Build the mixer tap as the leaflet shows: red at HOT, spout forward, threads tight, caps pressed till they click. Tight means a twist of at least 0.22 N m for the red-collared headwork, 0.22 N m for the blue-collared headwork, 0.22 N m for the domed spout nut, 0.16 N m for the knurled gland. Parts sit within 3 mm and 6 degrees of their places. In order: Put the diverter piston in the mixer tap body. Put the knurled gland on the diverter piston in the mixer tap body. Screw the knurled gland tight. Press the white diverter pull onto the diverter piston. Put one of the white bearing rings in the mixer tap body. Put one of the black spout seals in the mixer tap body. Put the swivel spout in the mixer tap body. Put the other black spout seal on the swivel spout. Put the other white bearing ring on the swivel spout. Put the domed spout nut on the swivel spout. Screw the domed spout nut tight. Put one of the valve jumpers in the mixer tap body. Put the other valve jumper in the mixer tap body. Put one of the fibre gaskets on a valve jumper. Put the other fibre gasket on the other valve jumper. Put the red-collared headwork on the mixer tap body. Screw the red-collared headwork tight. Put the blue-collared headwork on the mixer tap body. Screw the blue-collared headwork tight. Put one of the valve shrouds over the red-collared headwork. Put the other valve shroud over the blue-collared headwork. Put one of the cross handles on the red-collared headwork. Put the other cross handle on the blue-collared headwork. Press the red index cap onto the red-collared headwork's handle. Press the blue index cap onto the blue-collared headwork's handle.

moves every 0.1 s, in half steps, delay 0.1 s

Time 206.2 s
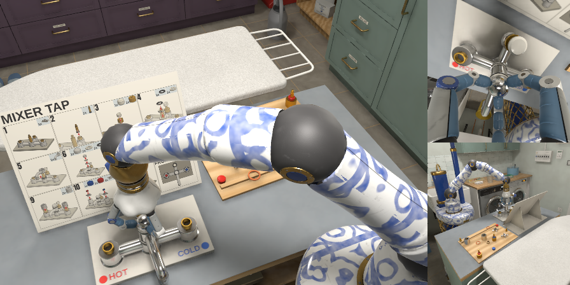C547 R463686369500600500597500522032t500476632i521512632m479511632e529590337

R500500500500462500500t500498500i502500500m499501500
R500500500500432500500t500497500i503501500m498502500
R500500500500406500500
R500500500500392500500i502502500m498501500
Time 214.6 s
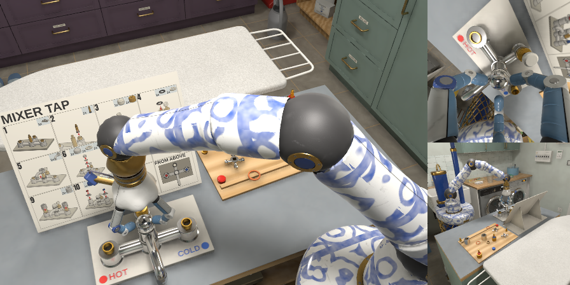C547 R462680369500600500570500571042t500471633i525514633m475515632e531588339

hold
hold
R514490509500494500500t500505500i495498500m504497500
R533484518500488500500
R558486532500482500500t500505500i496498500m504497500
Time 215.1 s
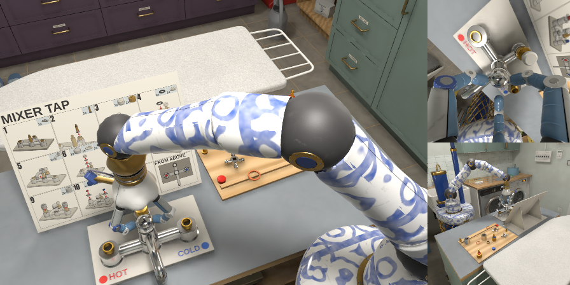C547 R463679369501600500569499572040t500473633i525514633m476514632e533587339

R575494542500474500500t500503500i496497500m504498500
R587500551500470500500t500503500i497498500
R593502553500468500500t500501498i496497498m504498498
R596506554500466497500t500500499i499500500m501499500
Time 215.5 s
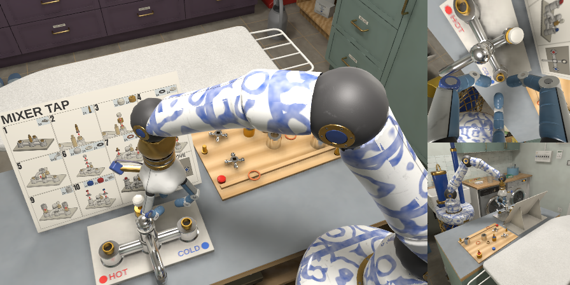C547 R478678378500600500556500583029t500478633i519511633m481511632e542580343

R596508554500466497500t500501499i497498498m503498499
R596510554500468497500t500504498i493496496m506496496
R596510554500468500500t500500501i499500500m501500500
R596512554500468500500i503502502m497502502
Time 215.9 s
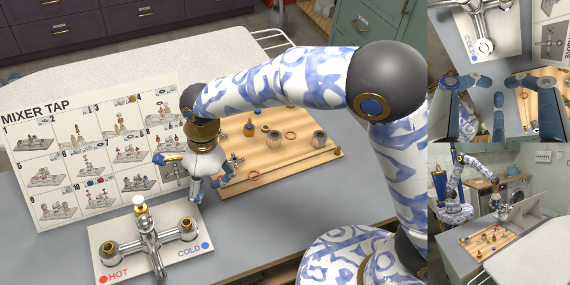C547 R498680388500600500535500594021t500480631i515509631m485509631e553574347

R595512552500468497500t500498502
R595512552500466497500
R595512552500466500500
R596514554500468500500
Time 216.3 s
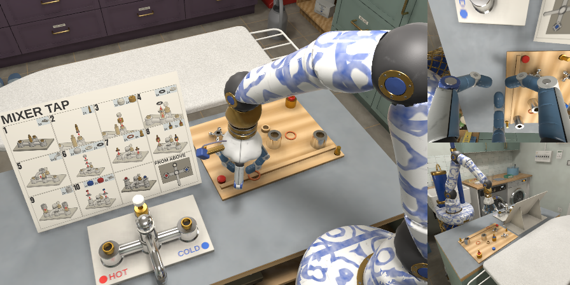C547 R518682399500600500511500599026t500479633i518510632m482510632e562571351

R594514555500468497500
R593514553500466497500
R595514552502466499500
R596516554502468499500
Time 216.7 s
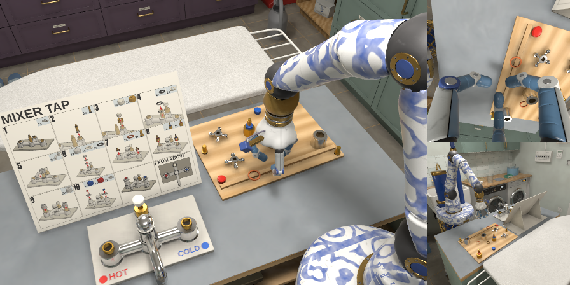C547 R538685410500600499487501599027t500479633i518511632m482511633e568571356

R595516552502468499500
R593518553502468499500
R593518553502466499500
R593520553499466498500e513516545
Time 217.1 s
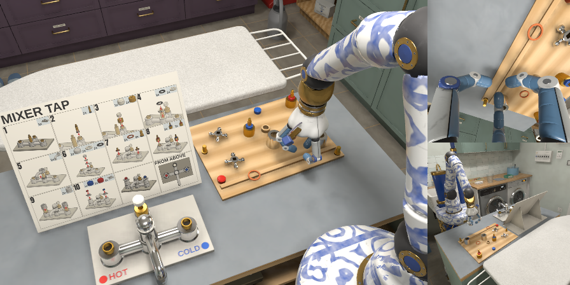C547 R558689421499600500464500593027t500479633i518511632m482511633e572572362

R593520553499468498500
R584522548502470499500
R577526541502474499500
R556526529502480499500
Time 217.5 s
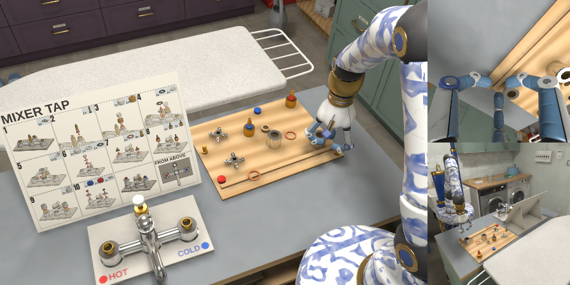C547 R577693432500600499444501583027t500479633i518511632m482511633e576576372

R534524520502488499500
R514514509502494499500
hold
hold
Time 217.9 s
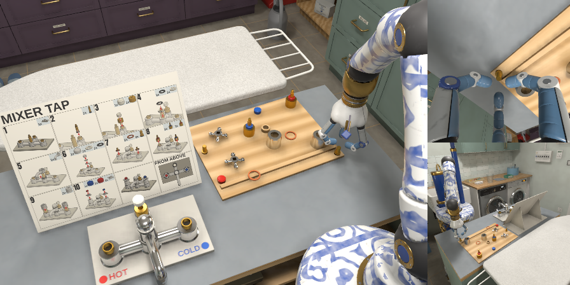C547 R585698436500600499435500576027t500479633i518511632m482511633e579579379

hold
hold
hold
hold
R500512500
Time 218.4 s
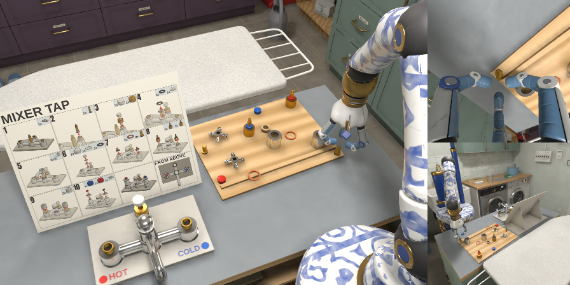C547 R585698436500600500435500576027t500479633i518511632m482511633e579579379

R500524500
R500532500
R500532500
R500526500
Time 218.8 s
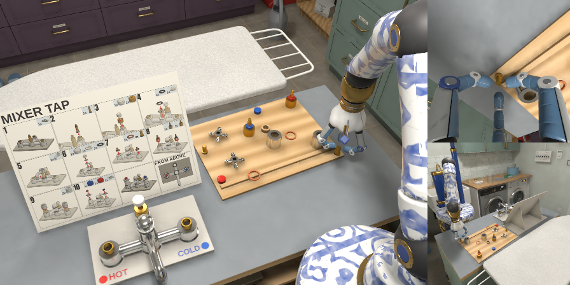C547 R585703436500600500435501576027t500479633i518511632m482511633e579581381

R500518500
R500510500
hold
hold
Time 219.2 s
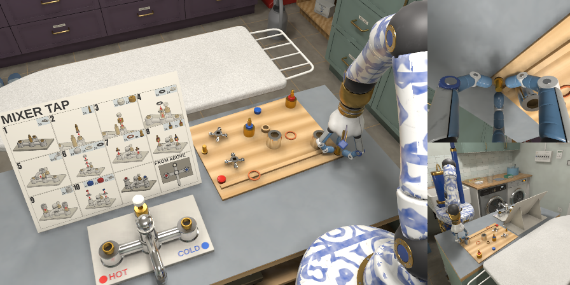C547 R585707436500600500435500576027t500479633i518511632m482511633e579583384

hold
Rt500506500i496498500m504497500
hold
Rt500505500i496497500m504497500
Rt500504500i496497500m505498500
Rt500504500i496497500m505498500
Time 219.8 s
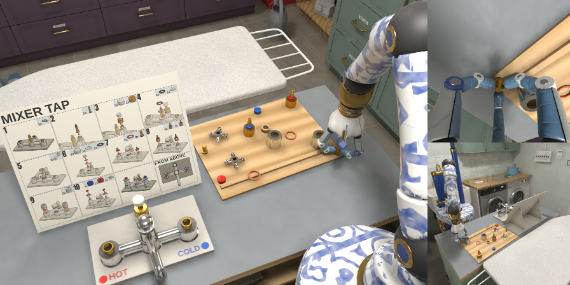C547 R585707436500600500435500576017t500484633i515509632m485508633e579583384

Rt500504500i496498500m505498500
Rt500504500i496498500m504497500
Rt500500499i499500499m501499499
Rt500505496i493496494m507496494
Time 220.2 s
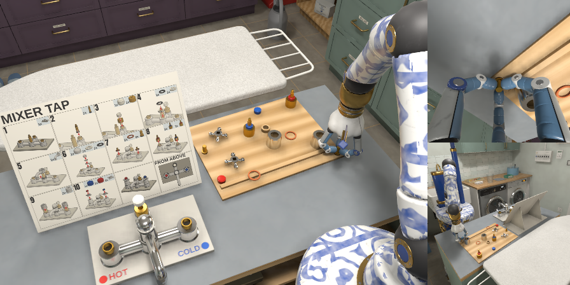C547 R585707436500600500435500576009t500488633i511506633m490506633e579583384

Rt500510492i486492488m514492488
Rt500513490i483490485m517490484
Rt500512491i484491486m516491486
R500498500
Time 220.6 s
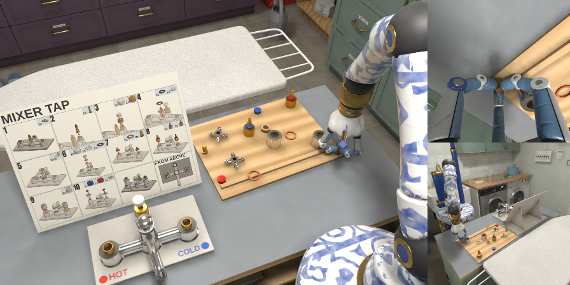C547 R585707436500600500435500576006t500489632i510506631m490505632e579583384

R500496500i484490487
R500492500
R500488500
R500484500
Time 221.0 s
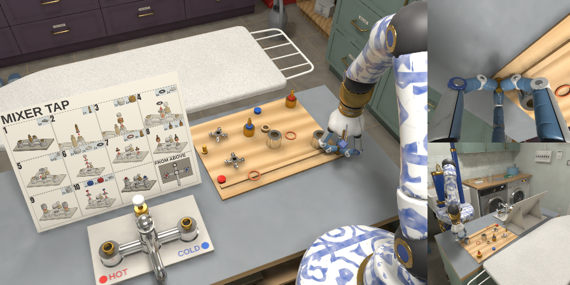C547 R585706436500600500435500576006t500489632i510506631m490505632e579582383

R500478500
R500476500
R500476500
R500480500
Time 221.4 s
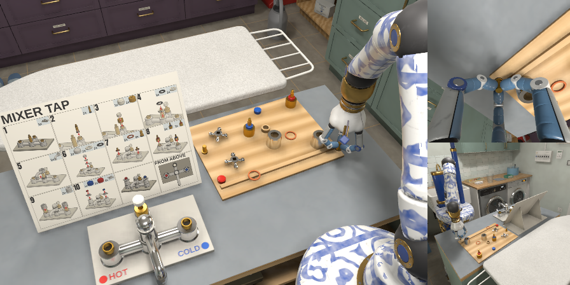C547 R585702436500600500435500576006t500489632i510506632m490505632e579580381

R500486500
R500494500
R500498500
hold
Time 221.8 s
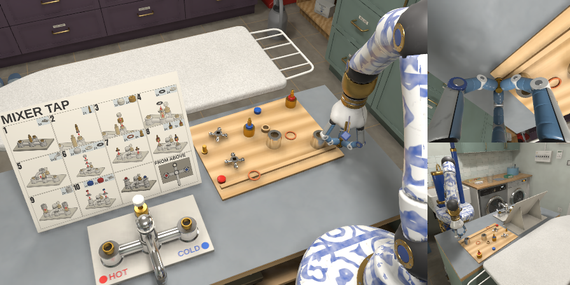C547 R585699436500600500435500576006t500489632i510506632m490505632e579579379

hold
R484492492
R464486482
R443478470
R429474460
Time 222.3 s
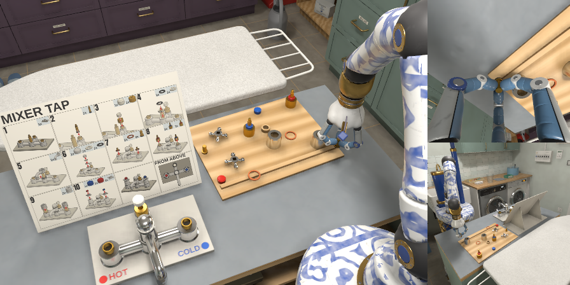C547 R582698435500600500435500576006t500489632i510506632m490505632e578578377

R417470454
R410470452
R407470451
R407472451
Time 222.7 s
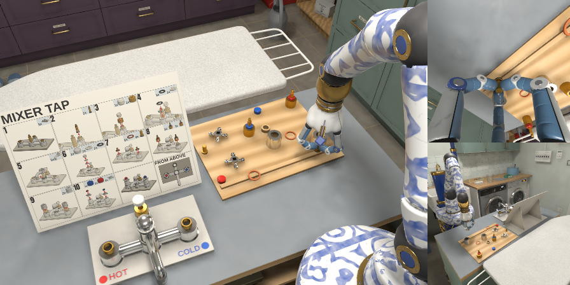C547 R565692426501600500435500576006t500489632i510506632m490505632e574574367

R406472449
R406472449
R407474451
R407476451i485489486m517492486
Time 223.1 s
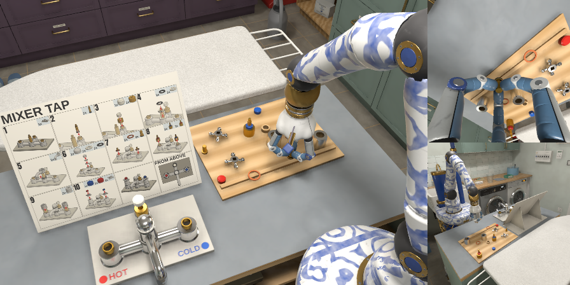C547 R546686416501600500435500576006t500489632i510506632m490505632e571571359

R405478451
R405478451
R406480449
R406480449
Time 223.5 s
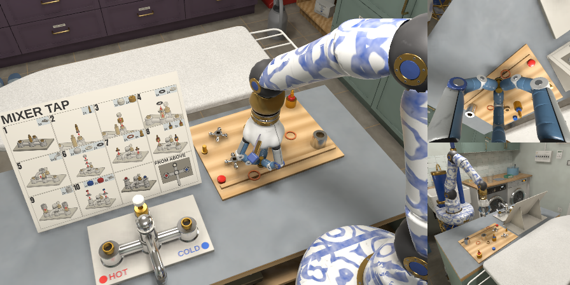C547 R526681405501600500436500576006t500489632i510506632m490505632e567571354

R406482449
R405484451
R405484451e456514487
R404486449
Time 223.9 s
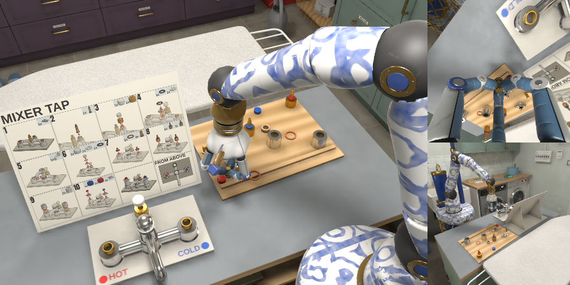C547 R506677395501600500435500576006t500489632i510505632m490505632e560573352

R405488448
R406490449
R405492451
R404496449
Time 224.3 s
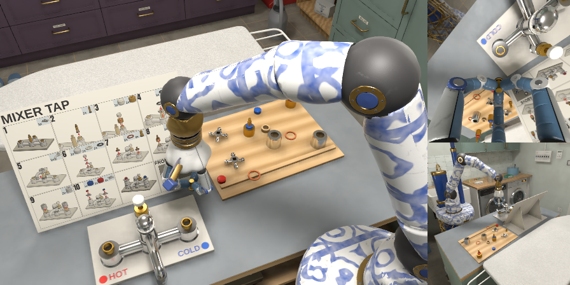C547 R486675385501600500436501576006t500489632i510505632m490505632e550577350

R404500449
R406502449
R406508449
R406516449
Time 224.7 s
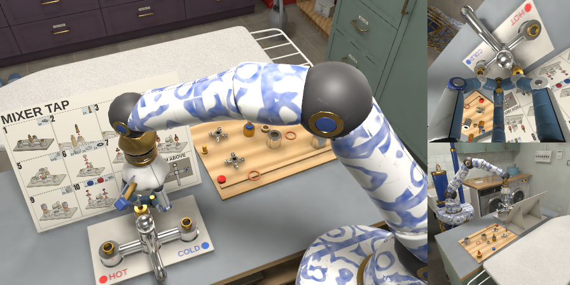C547 R466674374501600500436501576006t500489632i510505632m490505632e537585349

R409528453
R417540457
R438552469
R461560481
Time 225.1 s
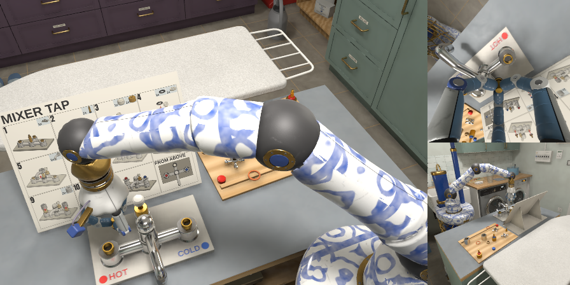C547 R447679364502600500435501576006t500489632i510505632m490505632e523599346

R482554493
R494540499
R500522500
hold
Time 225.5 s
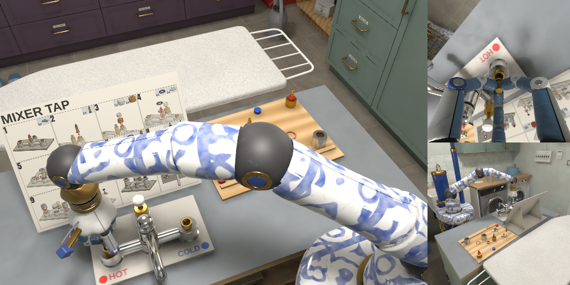C547 R441690362501600501435500576006t500489632i510505632m490505632e517606346

R501500502
hold
hold
hold
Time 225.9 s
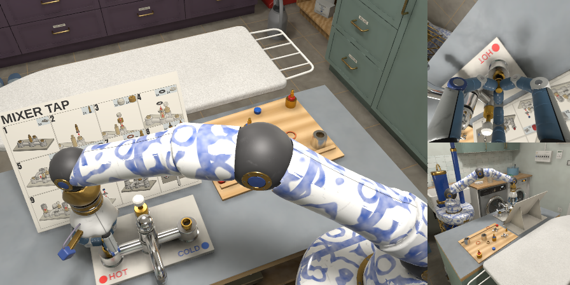C547 R441691362501600501435500576006t500489632i510505632m490505632e517606346

hold
R500504500m518493486
R502508499
R502508499
R500506500
R500506500
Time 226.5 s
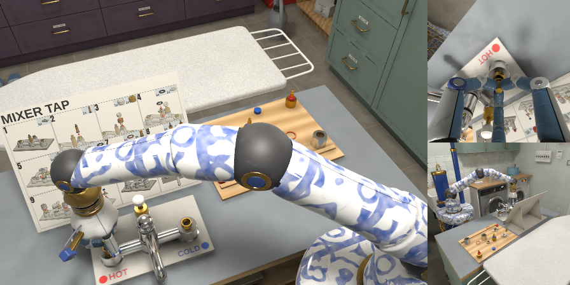C547 R441693362501600501435500576006t500489632i510505632m491505632e517607346

R501506502
R501506502
R500506500
R500504500
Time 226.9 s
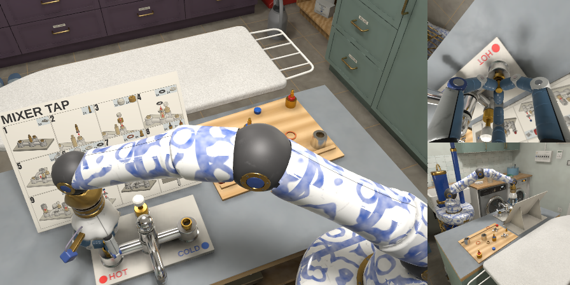C547 R441694362501600501435500576006t500489632i510505632m491505632e517607346

hold
hold
hold
R500504500
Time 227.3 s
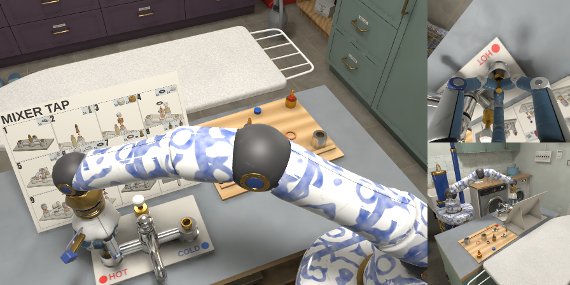C547 R441695362501600501435500576006t500489632i510505632m491505632e517607346

R500510500
R500510500
R500508500
hold
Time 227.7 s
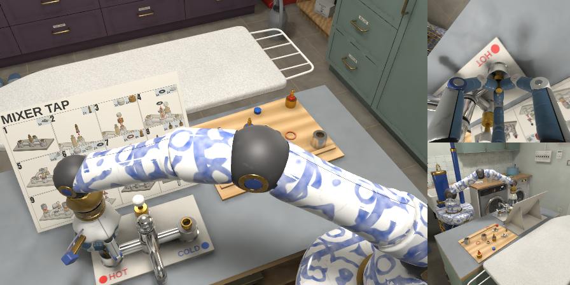C547 R441696362501600501435500576006t500489632i510505632m491505632e516608346

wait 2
Rt500506496i491494494m510496494
Rt500501500i499500500m501500500
Rt500499500i501500500m499500500
Rt500498500i501501500m499501500
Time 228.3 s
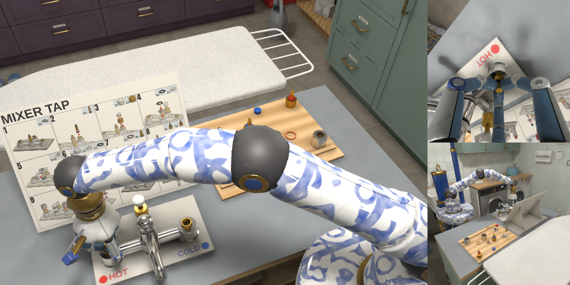C547 R441697362500600501435500576008t500488632i511506632m490506632e516608346

Rt500498500i502501500m498501500
Rt500497500i502501500m498501500
Rt500494500i505503500m494504500
Rt500494500i506504500m494504500
Rt500495501i504503501
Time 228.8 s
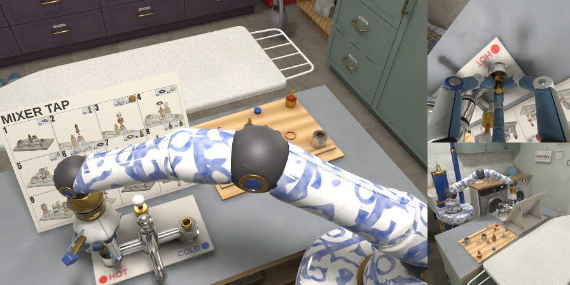C547 R441697362501600501435500576017t500483632i514508632m486508632e516608346

Ri501501501m499501501
R500494500t500500501
R500486500t500501500
R500478500
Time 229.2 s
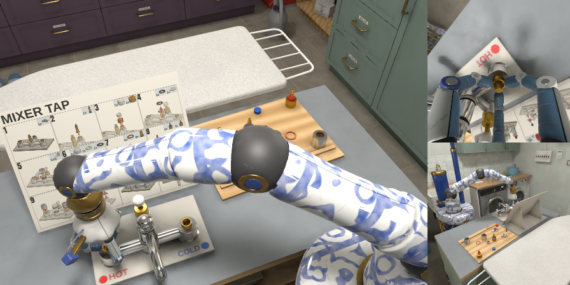C547 R441696362501600501435500576023t500480633i517509633m483510633e516608346

R500472500
R500476500
hold
hold
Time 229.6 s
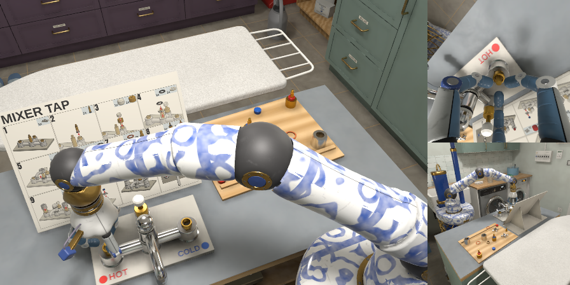C547 R441691362500600501435500576023t500481633i517509633m484510633e517606346

hold
R508482501500498500500
R520462503500494500500
R541446509500488500500m499500500
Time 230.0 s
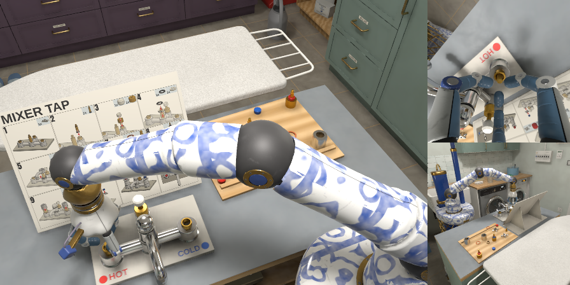C547 R442689362501600501435500576022t500481633i517509633m484510633e518605346

R563442516500482500500
R580444526500478500500
R590452536499476498500
R593460546499472498500
